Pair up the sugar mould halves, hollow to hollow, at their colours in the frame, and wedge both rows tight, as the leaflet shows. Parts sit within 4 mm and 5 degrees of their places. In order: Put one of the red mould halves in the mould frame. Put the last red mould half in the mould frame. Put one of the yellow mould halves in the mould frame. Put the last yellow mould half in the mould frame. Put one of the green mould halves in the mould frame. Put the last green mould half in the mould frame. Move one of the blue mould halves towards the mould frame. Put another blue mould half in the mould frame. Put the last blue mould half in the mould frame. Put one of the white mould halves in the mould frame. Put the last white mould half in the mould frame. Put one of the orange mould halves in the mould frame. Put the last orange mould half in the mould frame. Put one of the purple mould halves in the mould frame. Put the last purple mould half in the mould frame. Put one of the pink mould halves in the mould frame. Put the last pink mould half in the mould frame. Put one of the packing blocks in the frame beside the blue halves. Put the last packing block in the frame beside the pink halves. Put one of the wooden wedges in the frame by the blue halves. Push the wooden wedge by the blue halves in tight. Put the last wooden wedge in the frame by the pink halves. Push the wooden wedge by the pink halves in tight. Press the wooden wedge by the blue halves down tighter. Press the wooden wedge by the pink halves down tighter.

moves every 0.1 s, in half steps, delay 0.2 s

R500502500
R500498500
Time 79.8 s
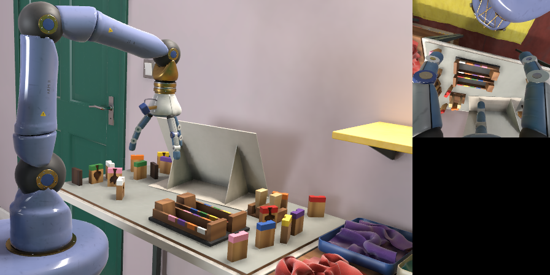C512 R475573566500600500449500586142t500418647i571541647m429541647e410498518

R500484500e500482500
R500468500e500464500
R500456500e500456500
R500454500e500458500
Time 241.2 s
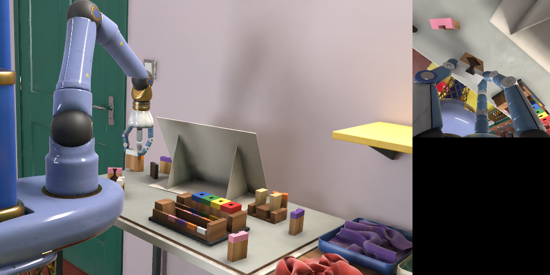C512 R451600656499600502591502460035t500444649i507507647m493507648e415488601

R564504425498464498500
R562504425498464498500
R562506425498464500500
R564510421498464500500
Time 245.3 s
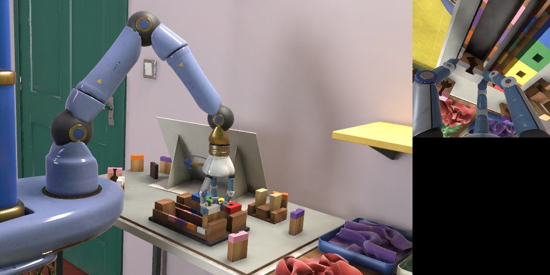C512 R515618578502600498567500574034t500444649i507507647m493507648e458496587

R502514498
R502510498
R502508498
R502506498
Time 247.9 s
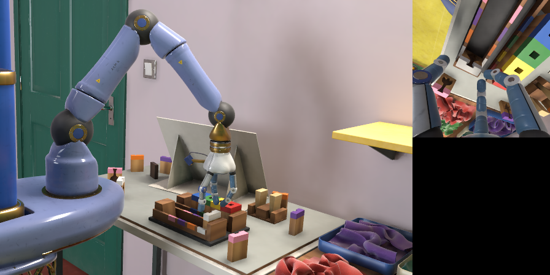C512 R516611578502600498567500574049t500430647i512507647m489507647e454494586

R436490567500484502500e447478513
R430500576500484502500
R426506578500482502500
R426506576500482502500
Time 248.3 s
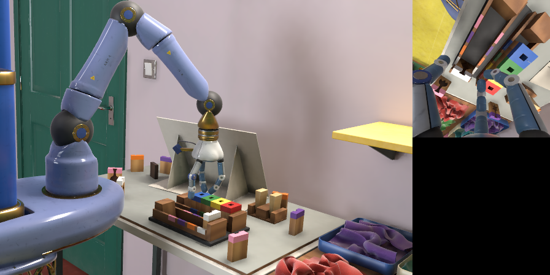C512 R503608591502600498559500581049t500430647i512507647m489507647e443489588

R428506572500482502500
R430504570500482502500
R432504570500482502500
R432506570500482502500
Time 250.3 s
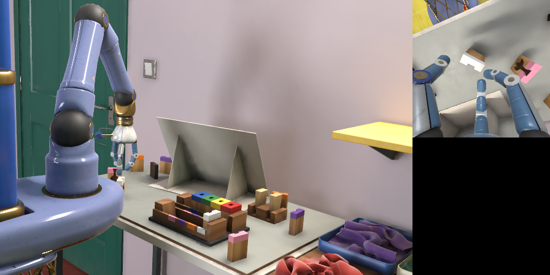C512 R432616660501600496500504600049t500430647i512507647m489507647e416493610

R500504500
R500504500
R500506500
R500516498
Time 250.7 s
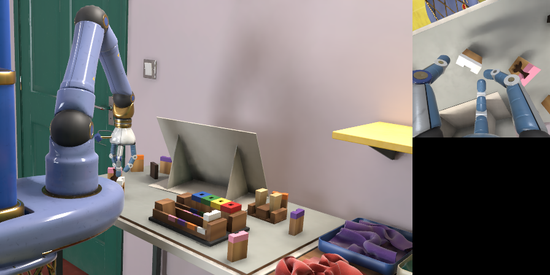C512 R432616660500600497500503600049t500430647i512507647m489507647e416493610

R500528498
R500532498
R500528496502500502500
R500522496
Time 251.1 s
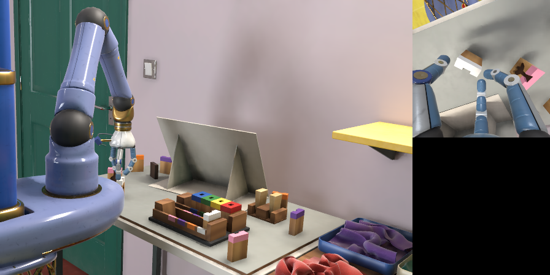C512 R432621659500600497500503600049t500430647i512507647m489507647e416495613

R500518496
hold
hold
hold
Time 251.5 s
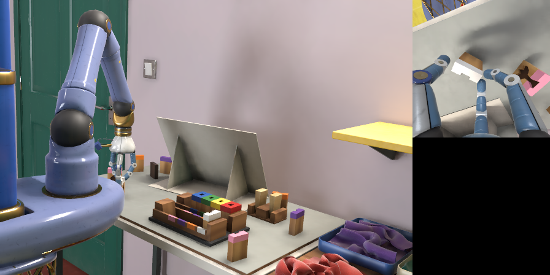C512 R432624659500600497500503600049t500430647i512507647m489507647e417496614

Rt500513502i497498500m503498500
hold
Rt500514502i496498500m504497500
Rt500514500i496498499
Rt500514500i496497499m504496498
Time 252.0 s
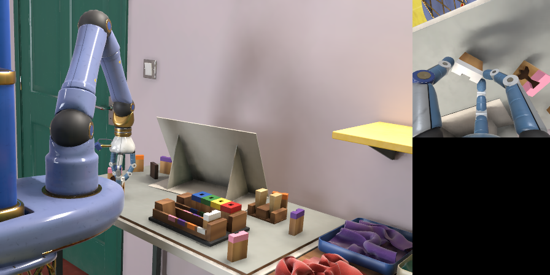C512 R432624659499600497500503600038t500441649i510506647m491506647e417496614

Rt500514500i496495498m505494497
Rt500514500i496493498m505491496
Rt500514499i496490496m504490496
hold
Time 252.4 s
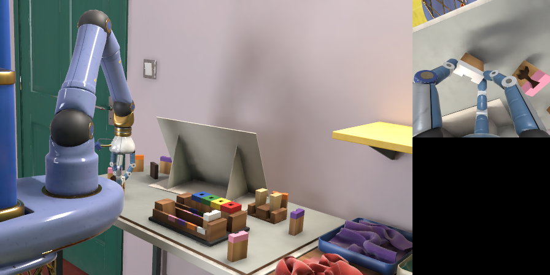C512 R432624659499600497500503600036t500444649i508507648m492507648e417496614

hold
R500494500
R500480500
R502466498
R504456498
R511442491500504500500
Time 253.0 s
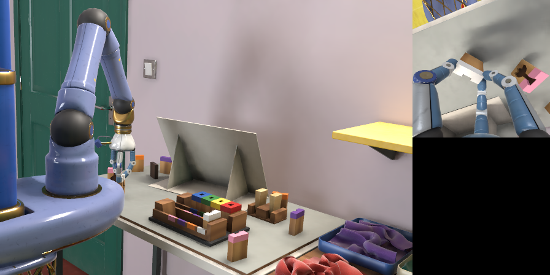C512 R433618659499600497500503600036t500444648i508507648m492506648e417494611

R519436479500506500500
R540454458498512500500
R561478439498516500500
R570494428500518500500
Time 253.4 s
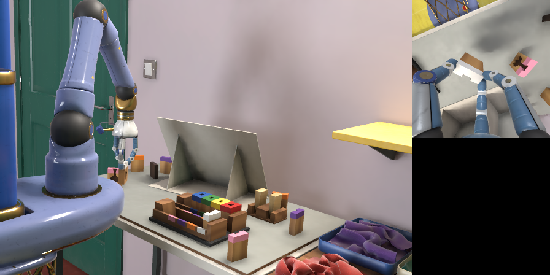C512 R439606652499600498507502600036t500444648i508507648m492506648e418488600

R570500424500520500500
R572502426500520498500
R576502428498520498500
R574500428498520500500
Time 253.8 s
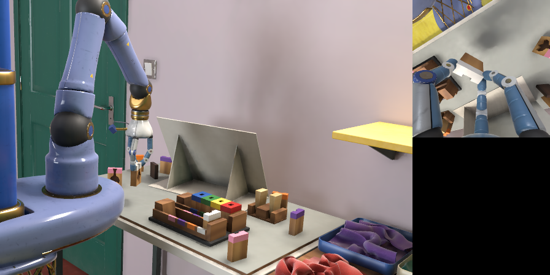C512 R455605637499600499521501598036t500444648i508507648m492506648e422485591

R572498430500520500500
R570500428500520498500
R570502426498520498500
R572502426498520500500
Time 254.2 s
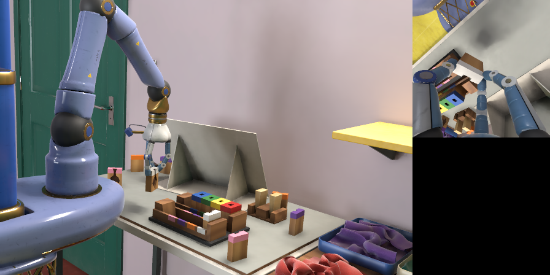C512 R469605623499600499533501594036t500444648i508507648m492506648e426484586

R576500426498520500500
R576500426498518498500e526508505
R574502426500518498500
R574504430500520498500
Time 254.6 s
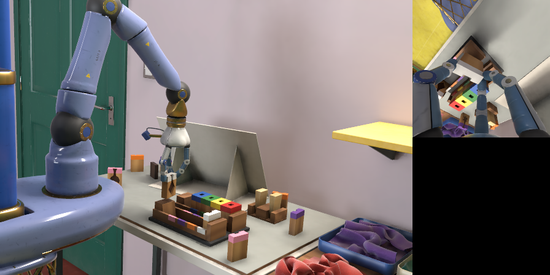C512 R485604607498600499547502588036t500444648i508507648m492506648e432485585

R574504428498520500500
R572504428498520500500
R566506432500518498500
R553518445500514498500
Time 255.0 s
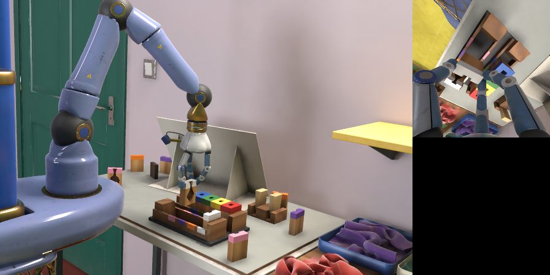C512 R501604592498600500559502581036t500444648i508507648m492506648e441488587

R538530462500510498500
R521536481498506498500
R508534492498504500500
R502522498500502500500
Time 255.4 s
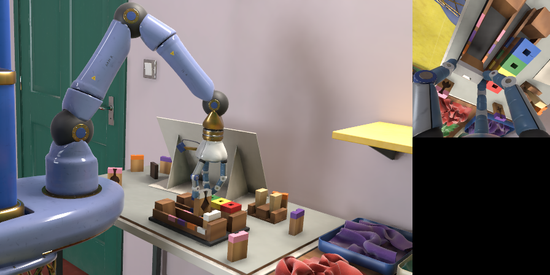C512 R510609583498600500565501576035t500444648i508507648m492506648e450492588

hold
hold
hold
R502504500
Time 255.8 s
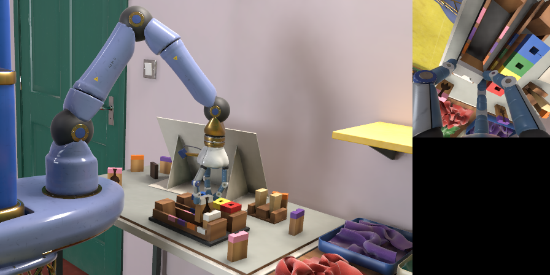C512 R510611583498600500566501575035t500444648i508507648m492506648e452493588

R504504496
R504504494498498498500
R504506496
R502510498
R502514500
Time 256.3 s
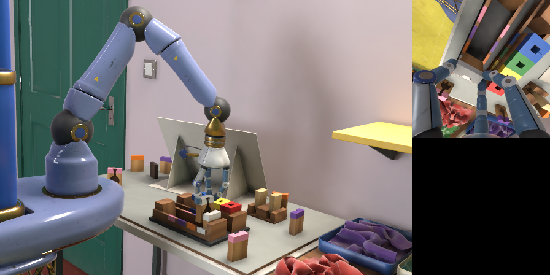C512 R511611582499600499565501576035t500444648i508507648m492506648e452493588

hold
hold
hold
R498504498
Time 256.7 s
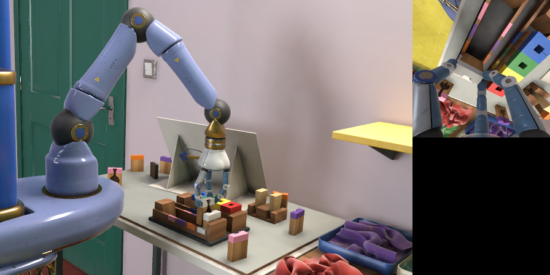C512 R511613582499600499565501576035t500444648i508507648m492506648e453494589

R498506496500500502500
hold
hold
hold
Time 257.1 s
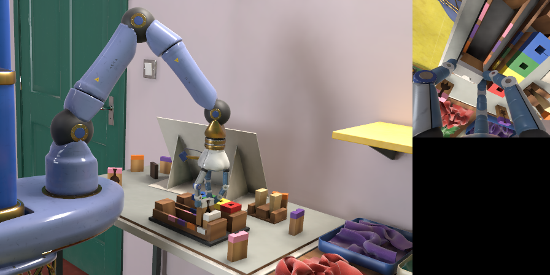C512 R511613581498600499565502576035t500444648i508507648m492506648e454494589

R502504500500498500500
R504506500
R502508500
R500510498
R500510498
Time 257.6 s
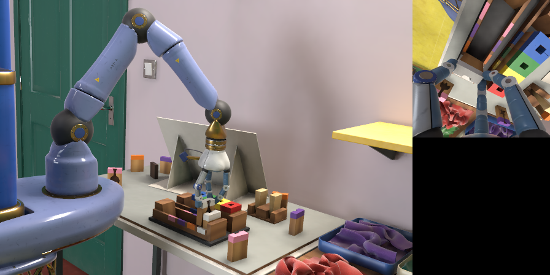C512 R511614581498600499565502576035t500444648i508507648m492506648e454494589

R500510500
hold
hold
hold
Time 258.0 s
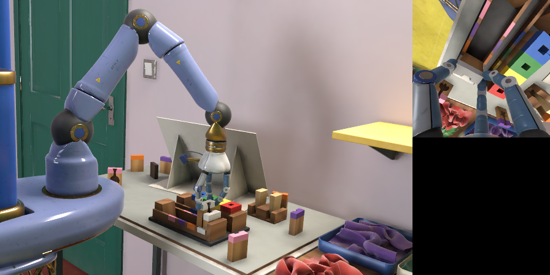C512 R511615581498600499565502576035t500444648i508507648m492506648e455495589

R500510498500500498500
R500518498
R500520500
R502520500
R502518498
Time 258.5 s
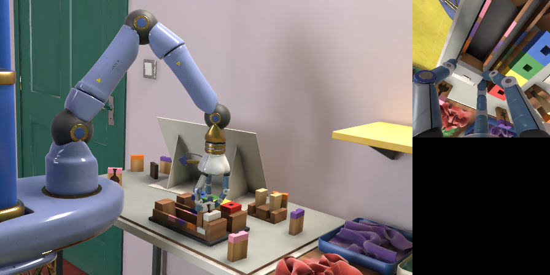C512 R511617581499600499565501576035t500444648i508506648m492506648e456495589

R504514496
R506510494
R506508494
R504508496
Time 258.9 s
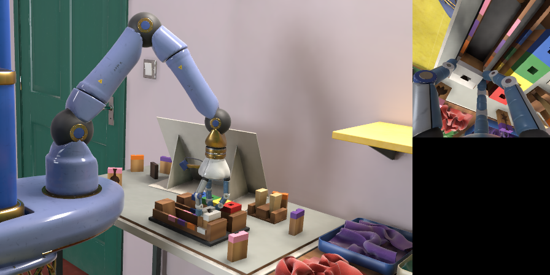C512 R512620581499600499565501576035t500444648i508506648m492506648e458497589

R502508498
hold
R502506498
hold
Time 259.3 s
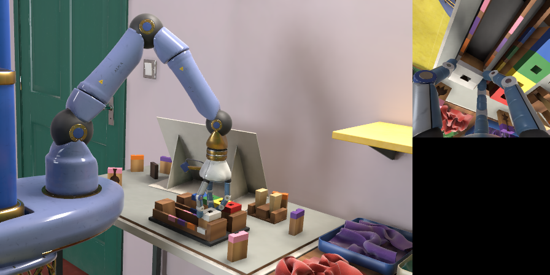C512 R512621580499600499565501576035t500444648i508506648m492506648e459497589

hold
Rt500490499i502501500m498501500
Rt500489498i503502500m496502500
Rt500489498i503502500
Rt500490498
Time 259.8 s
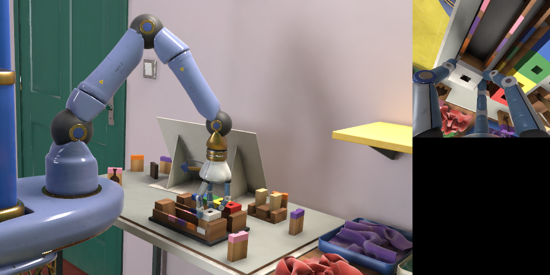C512 R513621580499600499565501576039t500440648i509507648m492506647e459498589

Rt500496500i500500501m501500500
Rt500498501i500499500m500499500
Rt500499500i500499499
Rt500499500m499499499
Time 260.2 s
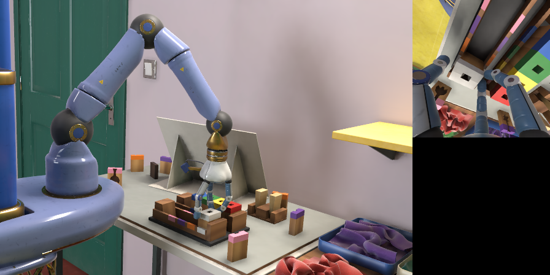C512 R513621580499600499565501576049t500429647i511507647m489507647e460498589

Rt500501500
hold
Rt500501500
hold
R500502500
R502498502
R504490504
R502482502
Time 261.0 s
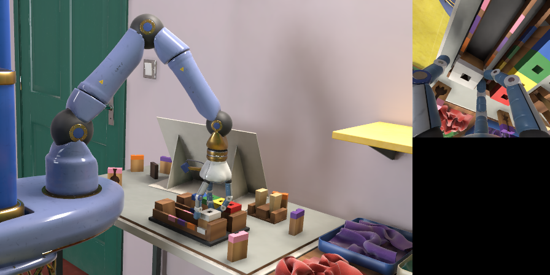C512 R513620580499600499565501576049t500430647i511507647m489507646e459497589

R500474500
R500464500e476486501
R502458504500502500500
R517462511500514498500
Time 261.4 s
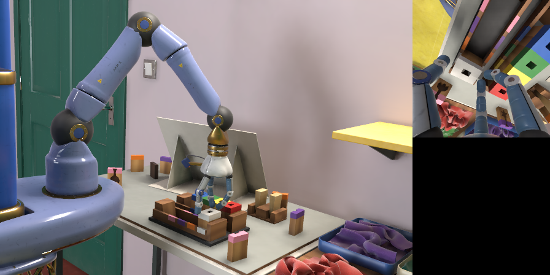C512 R513615580500600499565501576049t500430647i511507647m489507646e455495589

R535472516502526498500
R549486521504532498500
R553498523504534496500
R555502523504536496500
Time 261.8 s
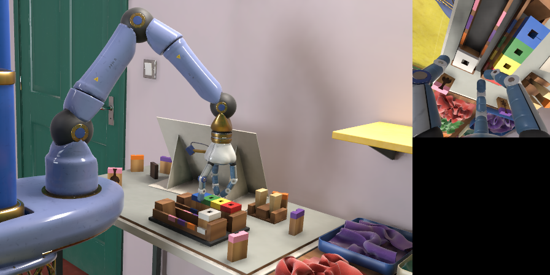C512 R518607583501600500574499567049t500430647i511507647m489507646e455495590

R555502523504536496500
R553500523504534496500
R551500525504534496500
R551502525504536496500
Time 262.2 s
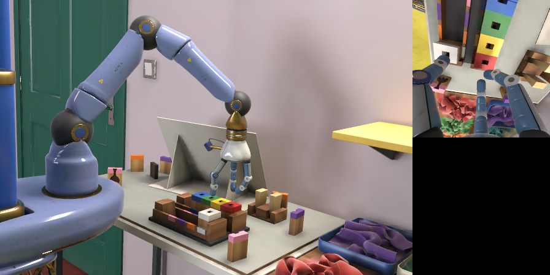C512 R532606589503600503591496542049t500430647i511507647m489507646e461501595

R553504525506536496500
R555504525506536496500
R555504527506534496500
R556506533506534496500
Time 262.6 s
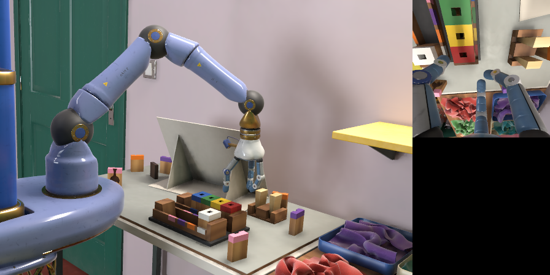C512 R542606594505600505598494520049t500430647i511507647m489507646e467507598

R558508537508536494500
R563506548508536494500e529548520
R567502558508534494500
R566506570508530494500
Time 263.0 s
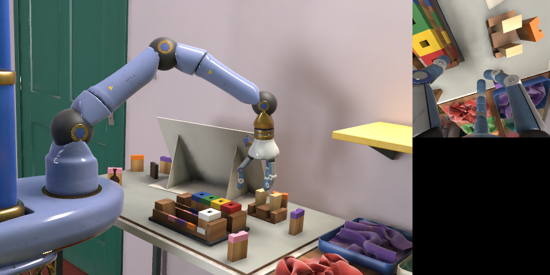C512 R556606603510599508599491489049t500430647i511507647m489507646e473517602

R564508574510526495500
R562514574510522495500
R558518571508518494500
R545528561506512496500
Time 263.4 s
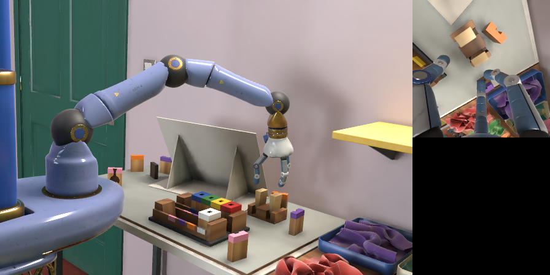C512 R570607618514598511595490469049t500430647i511507647m489507646e481531604

R529534548504506496500
R518534537
R511530527
R505518514
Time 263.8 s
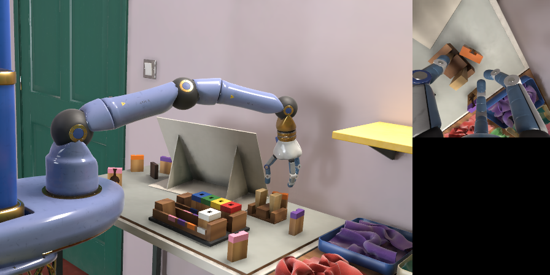C512 R576612628516598512592490463049t500430647i511507647m489507646e487545603

hold
hold
R500504500
R500506500
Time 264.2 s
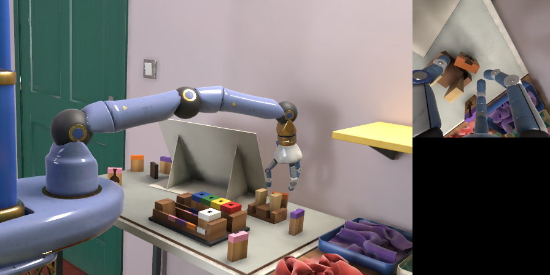C512 R577615631516598513592489463049t500430647i511507647m489507646e488547603

R502514500
R502524502
R502532502
R500532502
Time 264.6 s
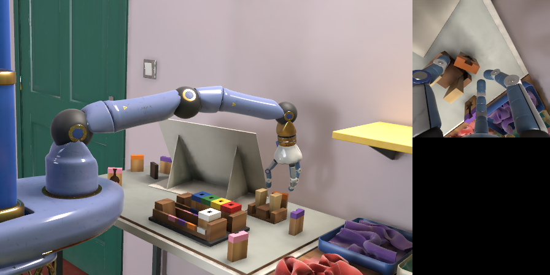C512 R577617631516598513592489463049t500430647i511507647m489507646e488549603

R500526502502500500500
R500522502
R500518500
R498514500
